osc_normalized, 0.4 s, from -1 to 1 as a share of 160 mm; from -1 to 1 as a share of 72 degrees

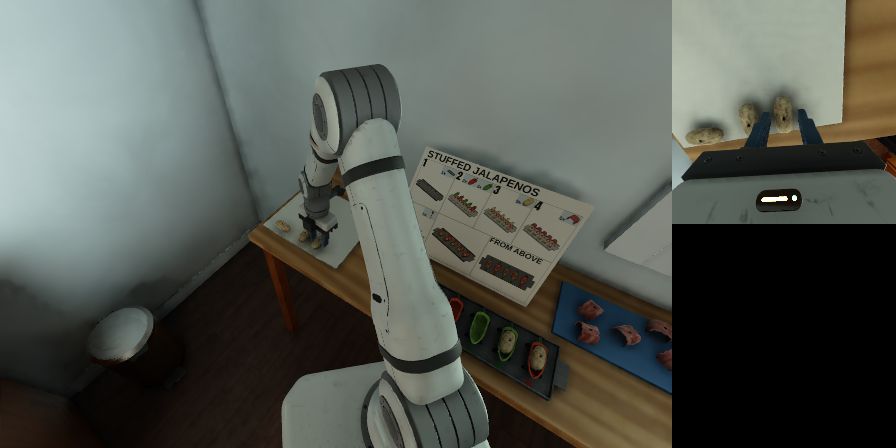R 569 98 861, 0 0 -100, -77 -64 0, 39. Base. Head -9 48. Camera 2 138 1568, 65 -11 -75, -16 -99 0

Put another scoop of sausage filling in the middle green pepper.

[0.003, 0.003, -0.030, 0.000, 0.000, 0.000, 0.29, 0.000, 0.000, 0.000, 0.000, 0.000]
